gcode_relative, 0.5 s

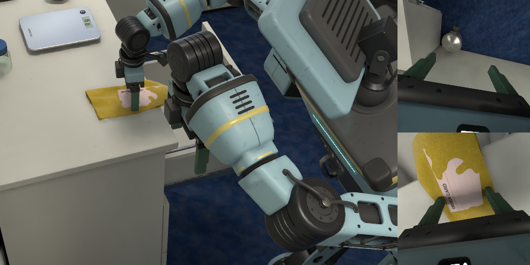R 406 -566 834, 1 0 -100, 17 99 0, 86. L 464 -42 1179, 0 0 -100, 0 100 0, 110. Camera 813 730 2064, -30 -64 -71, -93 37 6

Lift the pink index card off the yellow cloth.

T1 G91 G1 X-0.7 Y-0.4 Z0.1 A-0.2 B0.0 C0.0 S71.5
